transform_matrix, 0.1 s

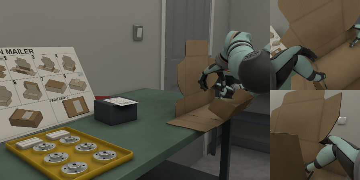R 573 -98 37, 33 77 -54, 81 5 58, 80, tips 19 -8 104, 17 80 106, 3 90 105. L 468 95 115, 2 -34 -94, -100 -5 0, 49, tips 13 -8 104, 18 -70 105, 4 -70 105. Base. Camera 68 985 276, 65 -74 -18, -75 -66 0
right matrix: -0.475 0.814 0.334 0.573 0.631 0.051 0.774 -0.098 0.613 0.578 -0.538 0.037; gripper: 0.080; thumb: 0.019 -0.008 0.104; index: 0.017 0.080 0.106; middle: 0.003 0.090 0.105
left matrix: 0.043 -0.999 0.020 0.468 -0.939 -0.048 -0.340 0.095 0.341 -0.004 -0.940 0.115; gripper: 0.049; thumb: 0.013 -0.008 0.104; index: 0.018 -0.070 0.105; middle: 0.004 -0.070 0.105
base: 0.000 0.000 0.000

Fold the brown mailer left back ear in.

right matrix: -0.487 0.799 0.354 0.571 0.645 0.055 0.762 -0.096 0.589 0.599 -0.542 0.022; gripper: 0.081; thumb: -0.002 -0.035 0.086; index: 0.017 0.080 0.107
left matrix: 0.042 -0.999 0.023 0.475 -0.928 -0.048 -0.369 0.107 0.369 -0.006 -0.929 0.112; gripper: 0.040; thumb: 0.013 -0.013 0.104; index: 0.018 -0.065 0.105; middle: 0.004 -0.065 0.105
